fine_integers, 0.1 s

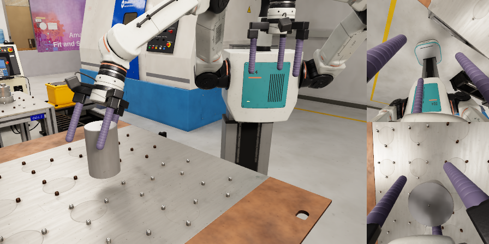R 672 -569 125, 44 -24 -86, -4 -97 25, 90. L 503 -101 268, 0 0 -100, 0 -100 0, 116. Camera 1267 -376 378, -95 3 -32, 3 100 0
67170,-56901,12454,28086,329,6636,9008,50308,-10114,26771,-31397,-4,32,11600

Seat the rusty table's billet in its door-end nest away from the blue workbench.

67168,-56926,12706,28136,334,6559,8002,50396,-10177,26692,-31389,-6,53,11600
